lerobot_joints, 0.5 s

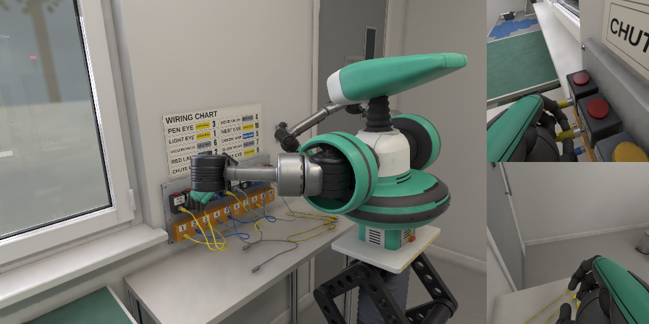R joints 125 24 -124 106 -83 109 25, 447 -197 282, 44 -30 -85, -57 -82 0, 10, tips 17 29 106, 17 65 108, 6 43 74, -10 40 66, -21 39 59. L joints 96 45 -103 95 -126 93 -24, 576 271 196, 44 -6 -89, 5 -99 10, 2, tips 16 -34 106, 19 -57 108, 7 -45 63, -10 -43 56, -22 -42 51. Torso joints 314. Base. Camera -371 810 666, 74 -61 -27, -65 -76 -5
{"right_j1.pos": 124.9, "right_j2.pos": 23.7, "right_j3.pos": -124.0, "right_j4.pos": 106.0, "right_j5.pos": -83.1, "right_j6.pos": 109.1, "right_j7.pos": 24.5, "right_grip.pos": 11, "right_thumb_x.pos": 17.2, "right_thumb_y.pos": 29.0, "right_thumb_z.pos": 106.2, "right_index_x.pos": 17.4, "right_index_y.pos": 65.3, "right_index_z.pos": 107.8, "right_middle_x.pos": 6.3, "right_middle_y.pos": 43.5, "right_middle_z.pos": 74.2, "right_ring_x.pos": -10.0, "right_ring_y.pos": 40.0, "right_ring_z.pos": 66.1, "right_little_x.pos": -20.9, "right_little_y.pos": 39.5, "right_little_z.pos": 59.1, "left_j1.pos": 95.7, "left_j2.pos": 44.8, "left_j3.pos": -103.0, "left_j4.pos": 95.3, "left_j5.pos": -126.1, "left_j6.pos": 93.3, "left_j7.pos": -23.9, "left_grip.pos": 2, "left_thumb_x.pos": 16.4, "left_thumb_y.pos": -34.4, "left_thumb_z.pos": 105.8, "left_index_x.pos": 19.4, "left_index_y.pos": -57.2, "left_index_z.pos": 108.0, "left_middle_x.pos": 6.6, "left_middle_y.pos": -45.3, "left_middle_z.pos": 62.7, "left_ring_x.pos": -9.9, "left_ring_y.pos": -43.2, "left_ring_z.pos": 55.6, "left_little_x.pos": -21.8, "left_little_y.pos": -41.8, "left_little_z.pos": 50.5, "t1.pos": 314.0, "forward.pos": 0.0, "left.pos": 0.0, "turn_left.pos": 0.0}

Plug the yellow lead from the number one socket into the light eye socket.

{"right_j1.pos": 124.8, "right_j2.pos": 23.7, "right_j3.pos": -124.1, "right_j4.pos": 105.8, "right_j5.pos": -83.1, "right_j6.pos": 109.1, "right_j7.pos": 24.3, "right_grip.pos": 11, "right_thumb_x.pos": 17.2, "right_thumb_y.pos": 28.6, "right_thumb_z.pos": 106.5, "right_index_x.pos": 17.1, "right_index_y.pos": 65.7, "right_index_z.pos": 107.7, "right_middle_x.pos": 6.2, "right_middle_y.pos": 43.6, "right_middle_z.pos": 73.7, "right_ring_x.pos": -10.1, "right_ring_y.pos": 40.0, "right_ring_z.pos": 65.7, "right_little_x.pos": -21.4, "right_little_y.pos": 39.5, "right_little_z.pos": 58.7, "left_j1.pos": 95.7, "left_j2.pos": 44.4, "left_j3.pos": -102.9, "left_j4.pos": 94.7, "left_j5.pos": -126.0, "left_j6.pos": 93.1, "left_j7.pos": -24.3, "left_grip.pos": 0, "left_thumb_x.pos": 18.2, "left_thumb_y.pos": -45.4, "left_thumb_z.pos": 99.8, "left_index_x.pos": 20.4, "left_index_y.pos": -46.2, "left_index_z.pos": 101.0, "left_middle_x.pos": 6.6, "left_middle_y.pos": -45.4, "left_middle_z.pos": 62.7, "left_ring_x.pos": -10.0, "left_ring_y.pos": -43.5, "left_ring_z.pos": 55.4, "left_little_x.pos": -21.8, "left_little_y.pos": -41.8, "left_little_z.pos": 51.6, "t1.pos": 314.1, "forward.pos": 0.1, "left.pos": 0.0, "turn_left.pos": 0.0}
